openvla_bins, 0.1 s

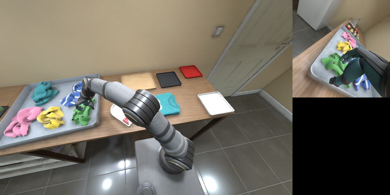R -360 69 593, 0 62 78, -100 6 -5, 55, tips 12 5 104, 18 74 105, 4 73 105. Base. Head -10 52. Camera 676, 0 -62 -79

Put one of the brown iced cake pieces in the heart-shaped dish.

128 128 128 128 128 128 176 128 128 128 128 128 128 128 128 128 127 144 128 128 128
